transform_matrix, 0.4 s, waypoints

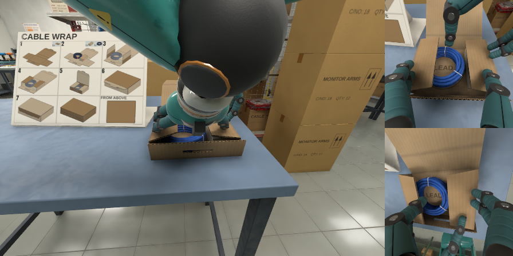R 495 -228 937, 17 19 -97, -35 -91 -24, 85, tips 0 -52 145, 12 51 146, -12 50 147. L 458 -159 926, 74 -24 -63, -35 -93 -6, 126, tips 0 75 145, 12 -74 146, -12 -75 146. Base. Head -25 27. Camera 191 -38 1067, 81 -38 -46, -42 -91 0
right matrix: 0.924 -0.346 0.165 0.495 -0.374 -0.907 0.192 -0.228 0.084 -0.239 -0.967 0.937; gripper: 0.085; thumb: 0.000 -0.052 0.145; index: 0.012 0.051 0.146; middle: -0.012 0.050 0.147
left matrix: 0.574 -0.352 0.739 0.458 -0.268 -0.934 -0.237 -0.159 0.774 -0.062 -0.630 0.926; gripper: 0.126; thumb: 0.000 0.075 0.145; index: 0.012 -0.074 0.146; middle: -0.012 -0.075 0.146
base: 0.000 0.000 0.000
head: -0.435 0.473

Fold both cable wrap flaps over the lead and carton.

right matrix: 0.790 -0.579 0.204 0.522 -0.613 -0.725 0.315 -0.267 -0.035 -0.373 -0.927 0.962; gripper: 0.126; thumb: 0.000 -0.072 0.146; index: 0.012 0.071 0.147; middle: -0.012 0.072 0.146
left matrix: 0.580 -0.350 0.735 0.457 -0.270 -0.934 -0.233 -0.161 0.769 -0.063 -0.637 0.923; thumb: 0.000 0.074 0.145; index: 0.012 -0.074 0.147; middle: -0.012 -0.071 0.147
